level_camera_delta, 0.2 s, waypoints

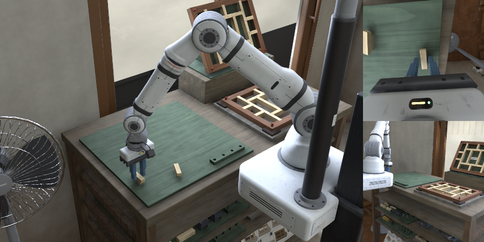R -136 955 1132, 0 100 0, -76 0 -65, 26. Camera 996, 1 54 84, 100 -1 0

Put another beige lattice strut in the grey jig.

R499512500500501500500
